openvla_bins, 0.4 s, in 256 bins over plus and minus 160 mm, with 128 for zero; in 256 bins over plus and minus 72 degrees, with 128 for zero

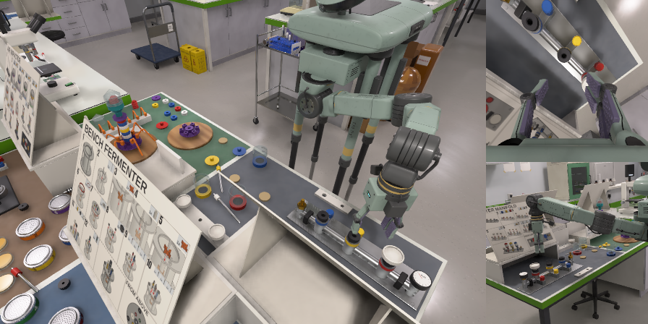R 315 160 653, 2 75 66, 100 0 -3, 66. Base. Camera 729, -2 -75 -66

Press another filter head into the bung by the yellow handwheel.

57 107 150 128 132 132 141 128 128 128
